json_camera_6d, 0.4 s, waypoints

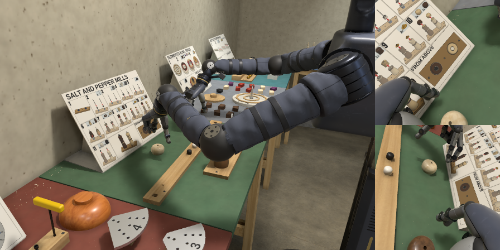R 36 -53 1387, 4 94 33, -78 23 -58, 96, tips 16 -11 123, 24 103 125, 6 105 126, -10 40 66, -22 39 59. L -107 39 1162, 5 90 44, 61 32 -72, 96, tips 15 12 123, 24 -101 126, 7 -107 125, -9 -40 66, -21 -39 60. Base. Camera 579, 2 -92 -39
{"right": {"position": [0.036, -0.053, 1.387], "rotation": [0.620, 0.237, -0.748, -0.784, 0.233, -0.575], "gripper": 0.096, "thumb": [0.016, -0.011, 0.123], "index": [0.024, 0.103, 0.125], "middle": [0.006, 0.105, 0.126], "ring": [-0.010, 0.040, 0.066], "little": [-0.022, 0.039, 0.059]}, "left": {"position": [-0.107, 0.039, 1.162], "rotation": [0.788, -0.310, 0.531, 0.613, 0.320, -0.723], "gripper": 0.096, "thumb": [0.015, 0.012, 0.123], "index": [0.024, -0.101, 0.126], "middle": [0.007, -0.107, 0.125], "ring": [-0.009, -0.040, 0.066], "little": [-0.021, -0.039, 0.060]}, "base": [0.000, 0.000, 0.000]}

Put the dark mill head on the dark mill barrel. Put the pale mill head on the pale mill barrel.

{"right": {"position": [0.026, -0.027, 1.390], "rotation": [0.620, 0.237, -0.748, -0.784, 0.233, -0.575], "gripper": 0.071, "thumb": [0.015, 0.004, 0.124], "index": [0.024, 0.091, 0.126], "middle": [0.006, 0.088, 0.125], "ring": [-0.010, 0.040, 0.066], "little": [-0.021, 0.039, 0.060]}, "left": {"position": [-0.115, 0.059, 1.181], "rotation": [0.783, -0.313, 0.538, 0.620, 0.318, -0.718], "gripper": 0.071, "thumb": [0.015, -0.006, 0.124], "index": [0.023, -0.091, 0.125], "middle": [0.007, -0.089, 0.125], "ring": [-0.009, -0.040, 0.066], "little": [-0.022, -0.040, 0.059]}, "base": [0.000, 0.000, 0.000]}
